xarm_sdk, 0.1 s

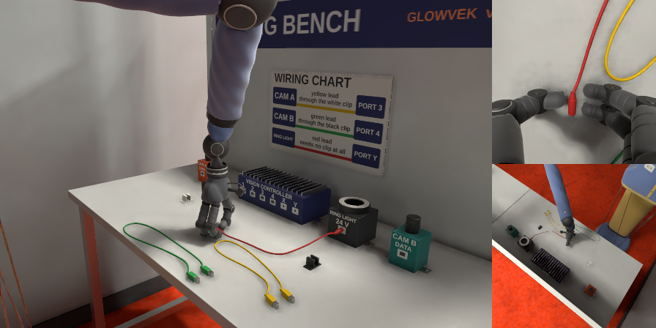R 666 -299 2, 1 0 -100, -92 -39 -1, 22, tips 0 -23 159, 15 21 160, -15 22 160. Base. Camera 36 -1150 518, 63 73 -28, 76 -65 1
arm.set_servo_cartesian([665.5, -298.7, 2.1, -179.6, -0.1, -67.1])
arm.set_gripper_position(122)
arm.move_thumb(0.0, -22.9, 158.7)
arm.move_index(15.2, 21.3, 159.9)
arm.move_middle(-15.2, 21.7, 159.8)
base.move(0.0, 0.0, 0.0)

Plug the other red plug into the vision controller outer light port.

arm.set_servo_cartesian([665.1, -299.2, 0.7, -179.9, -0.1, -67.2])
arm.set_gripper_position(113)
arm.move_thumb(0.0, -20.9, 158.7)
arm.move_index(15.2, 18.8, 160.0)
arm.move_middle(-15.2, 19.3, 160.1)
